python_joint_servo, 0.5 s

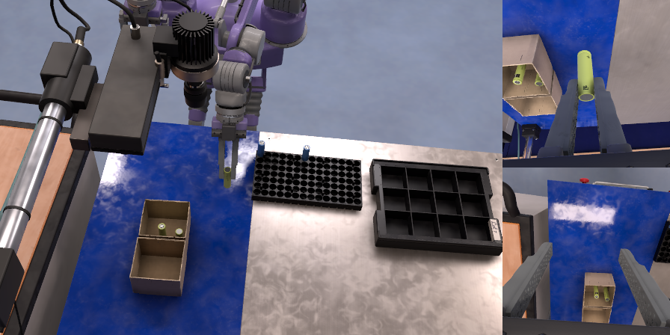R joints -4 5 66 -1 81 4, 429 -149 344, 0 0 -100, 0 100 0, 80. L joints -12 25 96 -11 52 18, 638 69 165, 50 3 -87, -4 100 1, 17. Torso joints 255. Camera 1546 142 1368, -61 -1 -79, -8 100 5
right.servo_j([-0.066, 0.095, 1.155, -0.012, 1.410, 0.068])
right.gripper.move(0.080)
left.servo_j([-0.206, 0.429, 1.684, -0.197, 0.913, 0.318])
left.gripper.move(0.017)
torso.move(0.255)

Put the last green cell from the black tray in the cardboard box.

right.servo_j([-0.066, 0.096, 1.155, -0.011, 1.410, 0.067])
left.servo_j([-0.342, 0.714, 1.498, -0.295, 0.942, 0.482])
left.gripper.move(0.008)
